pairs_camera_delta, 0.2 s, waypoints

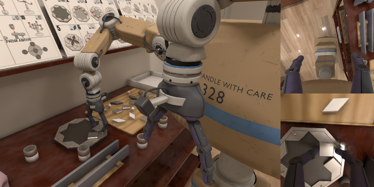R -191 151 844, 2 89 46, 81 25 -52, 43, tips 0 -31 146, 0 29 146. L 64 113 354, -1 92 40, -64 -31 70, 126, tips 0 75 146, 0 -74 147. Base. Camera 1276, 1 -92 -40

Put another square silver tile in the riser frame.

R: position x=+2 y=-4 z=-2 rotation rx=+0.0 ry=+0.4 rz=+0.4 grip=+12 thumb thumb_x=+0 thumb_y=-2 thumb_z=+0 index index_x=+0 index_y=+10 index_z=+2 | L: position x=+0 y=+1 z=+1 rotation rx=+0.0 ry=+0.0 rz=+0.1 | base forward=+0 left=+0 turn_left=+0.0
